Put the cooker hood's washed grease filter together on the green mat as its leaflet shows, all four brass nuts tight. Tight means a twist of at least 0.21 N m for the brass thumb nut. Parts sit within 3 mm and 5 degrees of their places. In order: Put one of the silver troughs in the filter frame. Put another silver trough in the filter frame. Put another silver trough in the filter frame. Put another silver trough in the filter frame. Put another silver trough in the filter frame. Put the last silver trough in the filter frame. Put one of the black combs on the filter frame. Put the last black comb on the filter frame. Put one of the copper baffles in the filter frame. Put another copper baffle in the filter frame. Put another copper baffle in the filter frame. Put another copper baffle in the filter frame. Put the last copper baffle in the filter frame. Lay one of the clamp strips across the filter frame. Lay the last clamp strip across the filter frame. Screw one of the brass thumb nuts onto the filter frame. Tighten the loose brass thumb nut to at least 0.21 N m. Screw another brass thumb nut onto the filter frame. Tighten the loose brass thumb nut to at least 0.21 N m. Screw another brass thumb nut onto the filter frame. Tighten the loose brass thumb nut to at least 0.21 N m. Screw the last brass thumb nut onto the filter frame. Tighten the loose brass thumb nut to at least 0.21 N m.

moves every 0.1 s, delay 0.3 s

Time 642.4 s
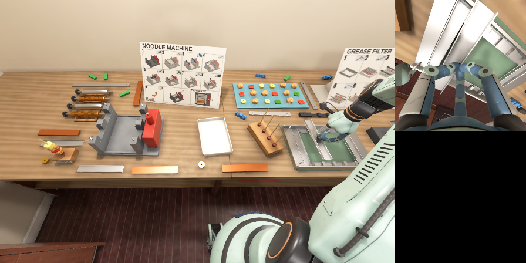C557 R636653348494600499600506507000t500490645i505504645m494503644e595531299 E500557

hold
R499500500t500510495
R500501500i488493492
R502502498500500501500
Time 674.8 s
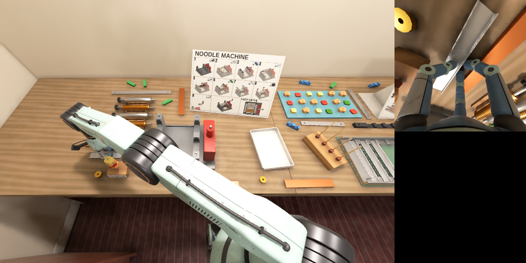C557 R401669335499600499497501600016t500484646i514508646m487508647e474587294 E500557

Rt500525481i468481469m533480468
Rt500522484i473483474m528483473
Rt500523484i472483473m529482472
R500500500t500525482i470482470m531481468
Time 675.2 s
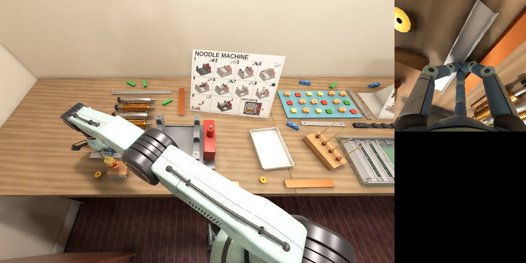C557 R401670335499600499497501600002t500490645i507505645m493505645e475587294 E500557

R500498500t500526481i469481468m531480467
R500493500
R500487500
R500478500
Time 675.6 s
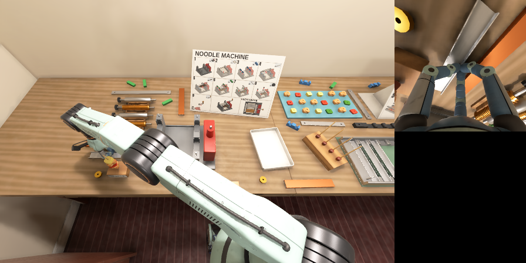C557 R401670335499600500497500600000t500492643i506504643m496504643e475587294 E500557

R500470500
R500467500
R501470500
R500480500
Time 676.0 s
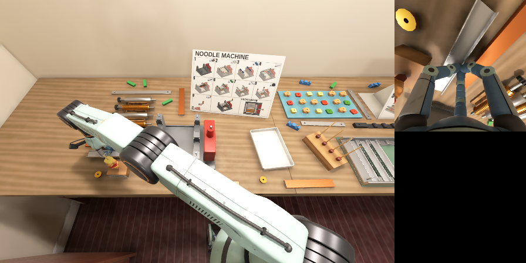C557 R401665335499600500497500600000t500492643i506504643m496504643e475583293 E500557

hold
hold
hold
R501486500
